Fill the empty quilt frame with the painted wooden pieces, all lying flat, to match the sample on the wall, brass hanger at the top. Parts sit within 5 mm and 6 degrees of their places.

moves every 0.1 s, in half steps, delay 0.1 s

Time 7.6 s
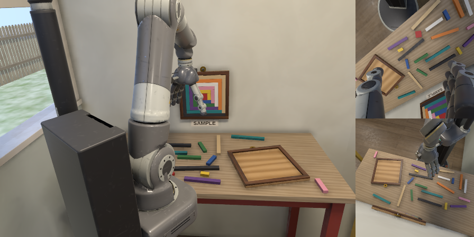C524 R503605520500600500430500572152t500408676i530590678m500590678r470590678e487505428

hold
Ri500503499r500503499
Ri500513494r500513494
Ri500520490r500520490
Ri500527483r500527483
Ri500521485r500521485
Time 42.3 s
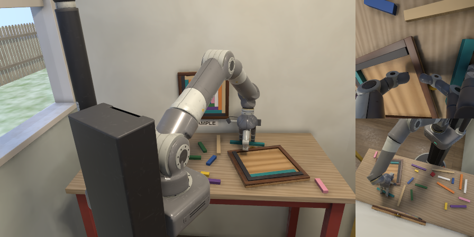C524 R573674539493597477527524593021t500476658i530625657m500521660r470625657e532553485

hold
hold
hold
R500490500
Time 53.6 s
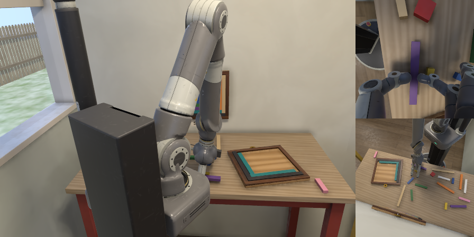C524 R515675489489599512523491597012t500480657i530612667m500516660r470612667e519513448

R527472504499496502500i500496502r500496502
R552472506499492502500
R579480508499490502500i500497501m500496498
R597490510499488502500
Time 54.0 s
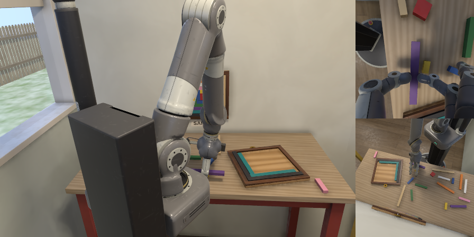C524 R521668490488599511520492598012t500480658i530607670m500516660r470606670e517511442

R608498512498486499500
R612500513498486499500
R612500513498488499500
R611500510498488499500
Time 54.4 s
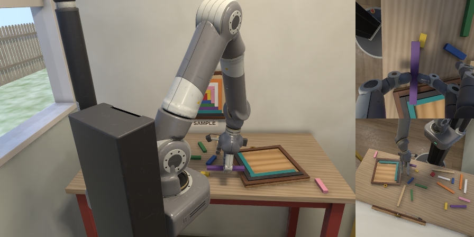C524 R543667492486599509510493599012t500480658i530605671m500516660r470605670e528515440

R611500510498488499500
R612500513498488499500
R609502514498488499500
R606506511498488499500
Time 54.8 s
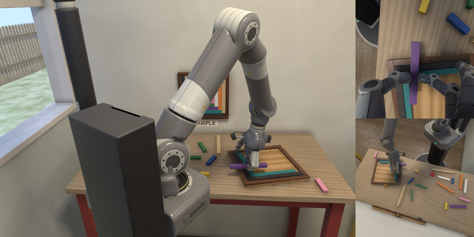C524 R568667494485599506500494600012t500480658i530605671m500516660r470605670e540522440

R590510510499488497500
R570512507501490498500
R547508505501494498500
R529506503499496497500
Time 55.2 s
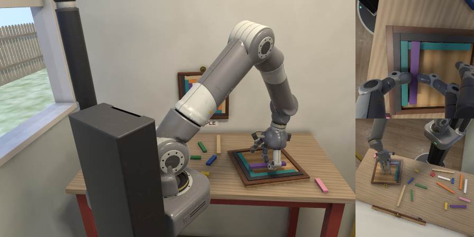C524 R588669496485599504491494599012t500480658i530605671m500516660r470605670e550531441

hold
R502500501
hold
hold
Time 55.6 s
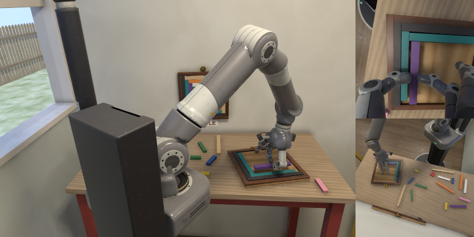C524 R592670496486599504489495599012t500480658i530605671m500516660r470605670e552534442

R500508500
R498518499501500503500
R498524499
R499522497
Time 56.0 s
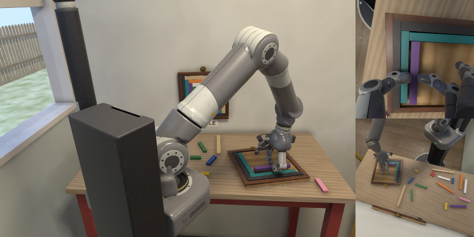C524 R592672496485599504490495599012t500480658i530605671m500516660r470605670e553535442

R495512494
R491502489
R494498491
hold
